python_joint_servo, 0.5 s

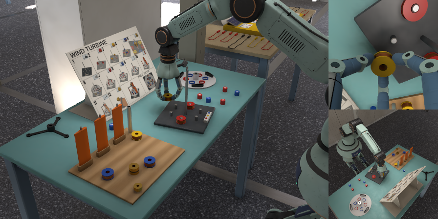R joints 7 44 70 2 57 -138, 594 -78 77, 0 1 -100, -64 77 1, 31, tips 0 -24 146, 21 12 146, -20 11 147. Torso joints 230. Base. Camera -2 970 713, 44 -75 -50, -86 -50 0
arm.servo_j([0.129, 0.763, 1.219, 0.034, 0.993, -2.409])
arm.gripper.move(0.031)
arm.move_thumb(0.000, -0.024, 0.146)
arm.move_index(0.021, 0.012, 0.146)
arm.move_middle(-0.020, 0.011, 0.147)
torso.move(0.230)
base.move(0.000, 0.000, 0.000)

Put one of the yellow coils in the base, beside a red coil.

arm.servo_j([0.163, 0.726, 1.358, 0.039, 0.889, -2.448])
arm.gripper.move(0.017)
arm.move_thumb(0.000, -0.012, 0.141)
arm.move_index(0.006, 0.004, 0.139)
arm.move_middle(-0.004, 0.001, 0.138)
